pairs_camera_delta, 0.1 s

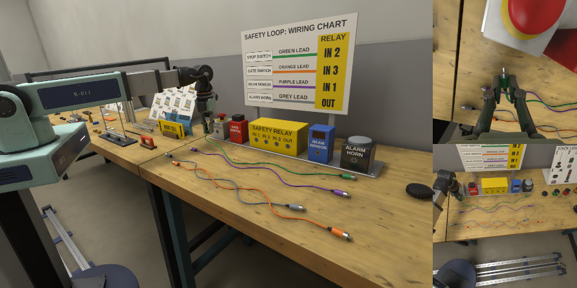R -33 -60 997, 10 93 36, 93 5 -38, 13. Base. Camera 381, -10 -92 -37

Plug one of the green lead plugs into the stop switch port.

position x=+2 y=+4 z=+16 rotation rx=+1.7 ry=+11.5 rz=+4.7 grip=-13
